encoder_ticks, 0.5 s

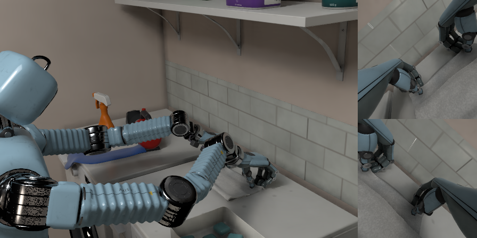R joints 79 23 -47 54 32 -57 41, 786 -12 18, 0 0 -100, 99 10 0, 8, tips 16 75 126, 25 99 127, 7 98 127, -11 99 123, -28 102 106. L joints 68 38 -38 64 41 -56 27, 781 156 18, 0 -1 -100, -99 11 -1, 2, tips 16 -80 126, 25 -99 127, 7 -99 127, -11 -100 122, -28 -102 106. Torso joints 305. Camera 22 -982 695, 43 84 -34, 88 -47 -6
2941,2307,1516,2666,2415,1394,2510,8,16,75,126,25,99,127,7,98,127,-11,99,123,-28,102,106,2827,2485,1616,2781,2510,1411,2360,2,16,-80,126,25,-99,127,7,-99,127,-11,-100,122,-28,-102,106,305

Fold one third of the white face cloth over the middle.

2941,2303,1515,2658,2415,1398,2508,0,16,74,127,24,92,127,7,94,127,-11,90,122,-28,93,106,2825,2482,1615,2775,2510,1415,2358,0,17,-85,125,24,-94,127,7,-97,127,-11,-91,122,-28,-94,106,305
